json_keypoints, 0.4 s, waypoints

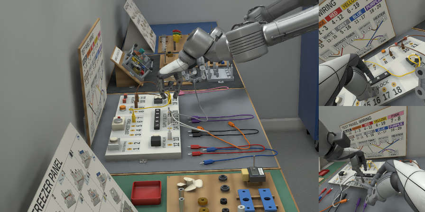R 592 -77 128, -2 75 -66, 100 2 -1, 0, tips 18 40 123, 19 61 124, 7 49 68, -11 46 60. L 688 0 105, 1 -7 -100, -100 -6 -1, 11, tips 15 -31 134, 16 -71 135, 7 -47 76, -11 -44 70. Base. Camera 665 1831 734, 3 -94 -34, -100 -1 -5
{"right": {"points": [594.3, -167.2, 207.3, 582.0, -77.4, 128.0, 601.9, -77.0, 127.9], "thumb": [17.9, 40.3, 122.9], "index": [18.9, 61.1, 124.0], "middle": [7.0, 48.5, 67.9], "ring": [-10.7, 46.5, 60.0]}, "left": {"points": [686.4, 9.0, 225.2, 672.3, -0.4, 105.3, 703.5, 1.4, 105.6], "thumb": [15.4, -31.3, 134.4], "index": [16.1, -70.5, 135.4], "middle": [6.6, -47.0, 75.9], "ring": [-10.6, -44.0, 70.2]}, "base": [0.0, 0.0, 0.000]}

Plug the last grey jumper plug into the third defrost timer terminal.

{"right": {"points": [594.4, -173.8, 196.6, 586.9, -75.0, 128.2, 606.9, -75.5, 128.1], "thumb": [19.9, 51.4, 117.9], "index": [20.9, 53.1, 120.0], "middle": [6.9, 48.6, 68.4], "ring": [-10.7, 46.5, 60.8]}, "left": {"points": [672.3, 47.7, 253.8, 645.2, 2.2, 145.0, 674.7, 9.2, 139.1], "thumb": [14.8, -31.6, 134.4], "index": [15.9, -69.9, 135.3], "middle": [6.9, -47.4, 80.1], "ring": [-10.6, -43.0, 71.2]}, "base": [0.0, 0.0, -0.001]}
